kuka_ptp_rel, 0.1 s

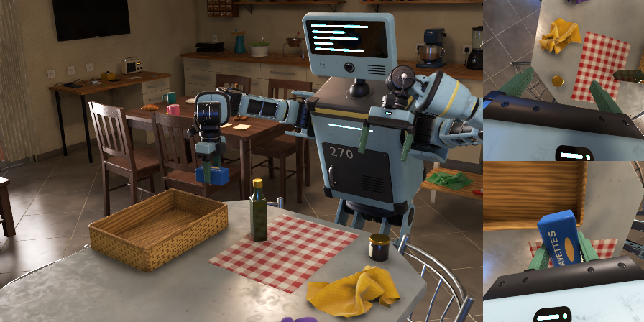R joints 129 34 -102 69 105 -95 113, 594 -265 1103, -1 -1 -100, -98 -19 1, 50. L joints 137 53 -79 110 95 -100 58, 477 258 1239, 42 -1 -91, 0 -100 1, 110. Torso joints 455. Base. Camera 1781 793 1685, -74 -59 -32, -61 79 -3

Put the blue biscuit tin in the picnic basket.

R: PTP_REL {A1 -1.67, A2 1.30, A3 -0.42, A4 0.08, A5 -1.18, A6 1.52, A7 1.56}
R: GRIP(39.9)
